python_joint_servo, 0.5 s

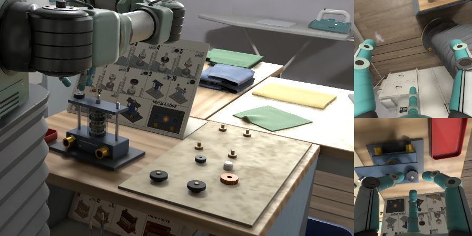R joints 88 21 -82 86 -133 120 172, 541 -79 1044, 0 0 -100, 84 54 0, 41, tips 0 -28 146, 25 14 147, -24 14 146. L joints 112 59 -84 126 -113 130 -67, 360 276 1176, 0 0 -100, 0 -100 0, 142, tips 0 82 147, 71 -41 147, -71 -41 147. Torso joints 431. Base. Camera -762 -519 1429, 94 12 -33, 15 -99 7
right.servo_j([1.542, 0.360, -1.437, 1.498, -2.316, 2.086, 2.996])
right.gripper.move(0.041)
right.move_thumb(0.000, -0.028, 0.146)
right.move_index(0.025, 0.014, 0.147)
right.move_middle(-0.024, 0.014, 0.146)
left.servo_j([1.951, 1.038, -1.461, 2.191, -1.971, 2.267, -1.176])
left.gripper.move(0.142)
left.move_thumb(0.000, 0.082, 0.147)
left.move_index(0.071, -0.041, 0.147)
left.move_middle(-0.071, -0.041, 0.147)
torso.move(0.431)
base.move(0.000, 0.000, 0.000)

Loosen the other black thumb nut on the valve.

right.servo_j([1.506, 0.367, -1.440, 1.507, -2.332, 2.059, 3.008])
right.gripper.move(0.032)
right.move_thumb(0.000, -0.025, 0.145)
right.move_index(0.018, 0.011, 0.145)
right.move_middle(-0.019, 0.011, 0.145)
